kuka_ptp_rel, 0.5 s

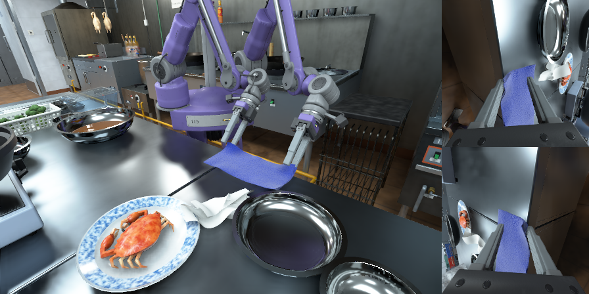R joints -54 34 155 -49 94 9, 333 47 834, 50 -51 -71, -50 50 -71, 46. L joints 20 32 152 46 69 -166, 491 205 834, 50 -50 -70, 50 -50 71, 46. Torso joints 315. Camera 1032 0 1181, -89 3 -46, 5 100 -5

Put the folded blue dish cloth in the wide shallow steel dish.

R: PTP_REL {A1 0.11, A2 -0.09, A3 0.19, A4 0.00, A5 -0.11, A6 -0.06}
R: GRIP(33.8)
L: PTP_REL {A1 -0.03, A2 0.09, A3 -0.11, A4 -0.01, A5 -0.02, A6 0.01}
L: GRIP(34.0)
